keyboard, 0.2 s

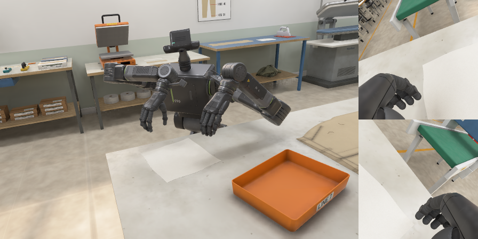R -119 450 1005, 2 100 -6, -68 -3 -73, 69, tips 15 5 124, 21 88 126, 4 89 125, -12 88 122, -27 94 107. L 96 428 906, -5 100 5, 68 0 73, 68, tips 15 -5 124, 21 -88 126, 4 -89 125, -12 -88 122, -28 -94 107. Camera 1407, -2 39 92, 100 6 0

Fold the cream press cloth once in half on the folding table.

R> d15 f1 s3 k1 e7 l1 x9 thumb 0 4 0 index 0 -6 0 middle 0 -6 0 ring 0 -2 0 little -1 -2 0 L> a33 f9 s29 e7 j1 x10 thumb 0 -4 0 index 0 6 0 middle 0 7 0 ring 0 3 0 little 0 1 0
